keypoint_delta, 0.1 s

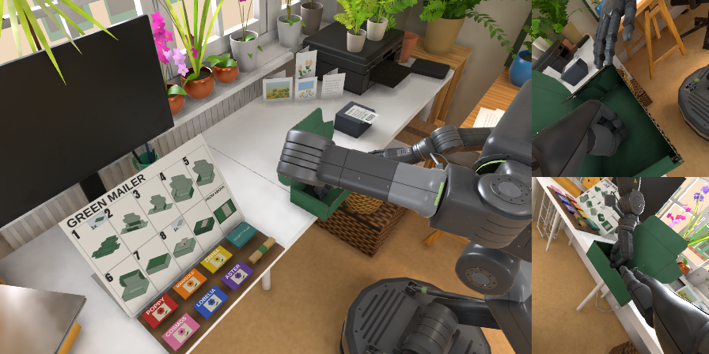R 363 816 825, -21 98 4, -96 -21 17, 30, tips 56 104 74, 27 143 97, 5 155 100, -17 145 97, -40 123 85. L 159 860 802, -5 100 -4, -65 -6 -76, 0, tips 14 -56 117, 21 -48 122, 4 -51 122, -13 -59 122, -28 -61 109. Base. Camera 1609, -1 69 72, 100 2 0

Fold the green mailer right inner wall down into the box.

R512491513496499502505501500t501500500i500500500m502496504r499500500l500500500 L499507499496498492506500504t501521508i500490504m500493503r499498502l500501500
